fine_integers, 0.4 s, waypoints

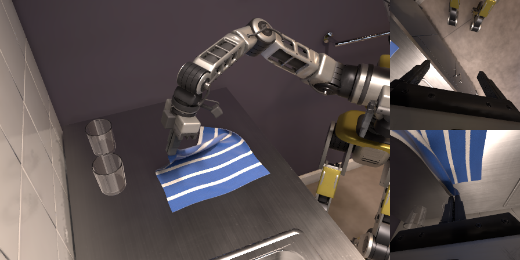R 513 -549 1034, 25 -22 -94, 65 76 0, 3. L 337 -55 1102, 0 0 -100, 0 100 0, 110. Camera 1041 -223 1637, -68 -33 -66, -41 91 -3
51260,-54930,103380,9774,26436,-1749,256,33699,-5474,110161,-6,31408,8,11000

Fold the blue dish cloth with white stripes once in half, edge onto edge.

55440,-51815,100739,9739,26395,-1718,0,33703,-5471,110154,-5,31416,1,11000
